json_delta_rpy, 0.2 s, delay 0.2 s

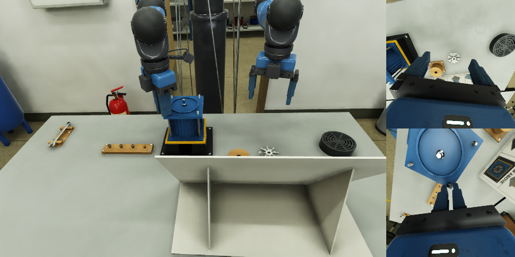R 517 -133 171, 0 0 -100, 77 63 0, 15. L 460 171 169, 0 0 -100, 34 94 0, 94. Camera 1042 -4 525, -78 -7 -63, -5 100 -6

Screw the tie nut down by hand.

{"right": {"position": {"x": 1.0, "y": 0.8, "z": -0.3}, "rotation": {"roll": 0.0, "pitch": 0.0, "yaw": 11.0}}}
